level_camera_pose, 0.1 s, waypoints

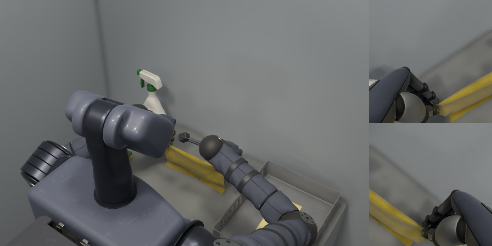R 112 1034 1024, 1 100 9, 51 -8 86, 0, tips 15 37 125, 21 50 126, 4 48 126, -12 47 121, -28 50 109. L -60 1033 1137, 7 100 5, -54 8 -84, 0, tips 15 -38 125, 21 -50 126, 4 -49 126, -13 -47 121, -28 -49 110. Camera 1943, 0 64 77, 100 1 0
R528758506501600509551492586000t500500500i500500500m500500500r500500500l500500500 L485758534507600505446508416000t500500500i500500500m500500500r500500500l500500500

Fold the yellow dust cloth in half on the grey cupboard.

R528751508501600508551493586000t501512496i499494498m501497499 L485751537507600504446507416000t501488496i499508497m500504498
